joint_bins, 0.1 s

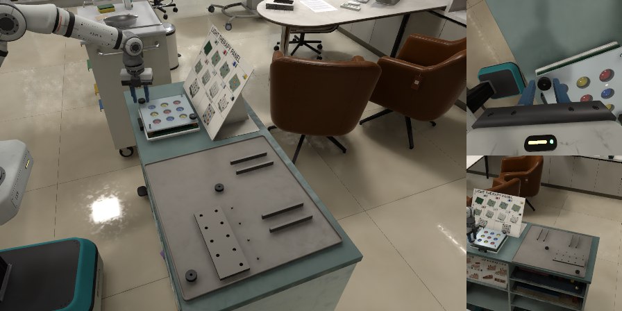R joints -25 35 85 1 59 -58, 601 258 71, 0 1 -100, 99 -13 0, 36. Torso joints 455. Base. Camera 691 -918 781, 18 73 -66, 97 -22 1

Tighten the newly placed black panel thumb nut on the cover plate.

128 128 128 128 128 128 1 128 128 128 128
